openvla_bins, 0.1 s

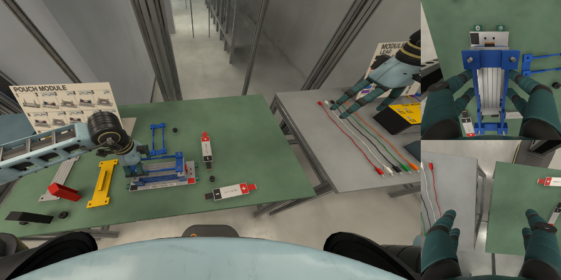R 440 -99 416, 0 58 82, -97 20 -14, 112, tips 19 -66 131, 19 66 131, -19 66 131, -19 -66 131. L -259 94 533, 0 55 84, -11 -83 54, 54, tips 19 35 131, 19 -35 131, -19 -35 131, -19 35 131. Base. Head 0 54. Camera 622, 0 -58 -82

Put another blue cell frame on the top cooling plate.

128 128 128 128 128 128 255 128 128 128 128 128 128 128 128 128 128 128 128 128 129 129 128 128 128 90 128 128 128 128 128 128 128 128 128 128 128 128 128 128 128 128 128
